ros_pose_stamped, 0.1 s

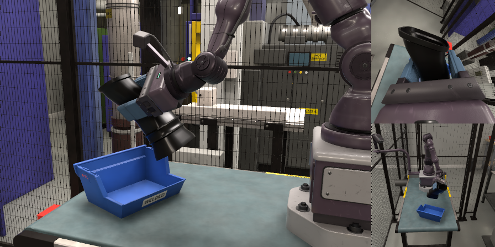R 428 65 1076, 92 -11 -38, 13 -84 53, 62. Camera 93 693 1186, 32 -92 -22, -94 -33 0
pose: {position: {x: 0.4278, y: 0.0652, z: 1.0757}, orientation: {x: 0.806, y: 0.207, z: 0.519, w: 0.199}}
gripper: {position: 0.0618}

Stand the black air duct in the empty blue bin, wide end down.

pose: {position: {x: 0.4426, y: 0.0585, z: 1.0840}, orientation: {x: 0.770, y: 0.171, z: 0.571, w: 0.228}}
gripper: {position: 0.0524}
